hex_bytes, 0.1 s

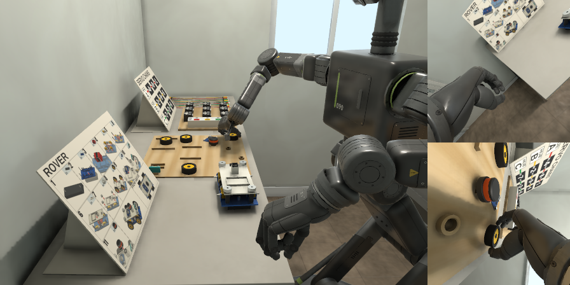R 85 520 1391, 40 71 58, -82 0 57, 60, tips 15 10 124, 24 84 125, 7 85 125, -10 40 66, -21 39 60. L 124 399 461, 0 100 0, 97 0 -23, 5, tips 15 -37 124, 24 -56 125, 6 -57 125, -10 -40 66, -22 -39 60. Base. Camera 551, 0 38 93, 100 0 0

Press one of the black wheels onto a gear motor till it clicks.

80780280B8008008007608018128008007E88008007E5800800800800800800800800800800800800800F1E800800800800800800800800800800800800800800800800800800
